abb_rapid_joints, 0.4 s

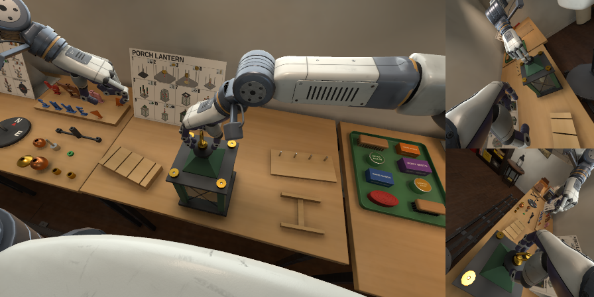R joints 95 14 -96 106 93 -47 0, 393 135 1052, 0 0 -100, -3 100 0, 40, tips 15 19 124, 24 74 125, 7 75 125, -10 40 66, -21 39 59. L joints 77 87 -69 103 123 -80 -61, 426 394 1104, 0 0 -100, -25 97 0, 37, tips 15 -11 113, 15 -82 113, 6 -43 74, -10 -40 66, -22 -39 60. Torso joints 750. Base. Head 14 55. Camera 120 17 1451, 56 14 -82, 24 -97 0
T_ROB_R: MoveAbsJ [95.2,13.9,-96.0,106.5,93.3,-47.1,0.4], vmax, fine, tool0;
T_ROB_R: g_MoveTo 39.9;
T_ROB_R: Set_thumb [15.0,19.3,124.1];
T_ROB_R: Set_index [23.5,74.0,125.4];
T_ROB_R: Set_middle [6.6,74.5,125.2];
T_ROB_R: Set_ring [-9.8,40.3,65.6];
T_ROB_R: Set_little [-21.1,39.4,59.0];
T_ROB_L: MoveAbsJ [77.3,87.4,-68.6,102.9,123.4,-79.9,-60.6], vmax, fine, tool0;
T_ROB_L: g_MoveTo 36.5;
T_ROB_L: Set_thumb [15.3,-11.2,112.5];
T_ROB_L: Set_index [15.1,-82.0,113.0];
T_ROB_L: Set_middle [6.4,-43.5,73.7];
T_ROB_L: Set_ring [-9.6,-40.4,66.1];
T_ROB_L: Set_little [-21.6,-39.2,59.6];
Set_torso [750.3];
Set_base [0.0,0.0,0.0];
Set_head [13.7,55.1];

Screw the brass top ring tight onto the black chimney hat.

T_ROB_R: MoveAbsJ [96.8,13.9,-97.5,108.7,87.1,-45.9,12.2], vmax, fine, tool0;
T_ROB_R: g_MoveTo 15.3;
T_ROB_R: Set_thumb [15.1,30.0,124.2];
T_ROB_R: Set_index [23.6,58.8,125.6];
T_ROB_R: Set_middle [6.7,66.8,124.7];
T_ROB_R: Set_ring [-9.9,40.3,65.7];
T_ROB_R: Set_little [-20.6,38.6,59.3];
T_ROB_L: MoveAbsJ [77.3,87.4,-68.6,103.0,123.3,-79.9,-60.5], vmax, fine, tool0;
T_ROB_L: g_MoveTo 36.6;
T_ROB_L: Set_thumb [15.6,-11.3,112.4];
T_ROB_L: Set_index [15.1,-82.1,113.0];
T_ROB_L: Set_middle [6.4,-43.4,73.1];
T_ROB_L: Set_ring [-9.6,-40.4,65.8];
T_ROB_L: Set_little [-21.4,-39.3,59.2];
Set_base [0.0,0.1,0.0];
